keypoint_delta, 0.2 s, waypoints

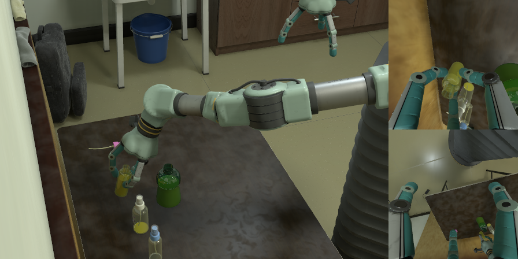R 331 795 1402, 0 100 0, -46 0 -89, 142, tips 0 -82 147, 71 41 147, -71 41 147. L -161 1047 1118, -42 90 -14, 59 38 71, 29, tips 0 22 146, 18 -10 146, -22 -12 146. Camera 1146, 1 62 78, 100 -2 0

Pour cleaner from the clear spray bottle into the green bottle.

R500500500500500500500500500 L502492502494496493512508514t500491496i488505495m512506495
